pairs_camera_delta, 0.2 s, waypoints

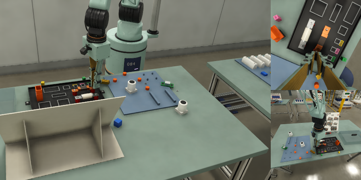R -201 -34 1379, -11 82 57, -63 -50 60, 9. Base. Camera 1617, 10 -82 -56

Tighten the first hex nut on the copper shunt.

position x=+2 y=+2 z=-4 rotation rx=-3.0 ry=+17.9 rz=+11.5 grip=-9 | base forward=+0 left=+0 turn_left=+0.0
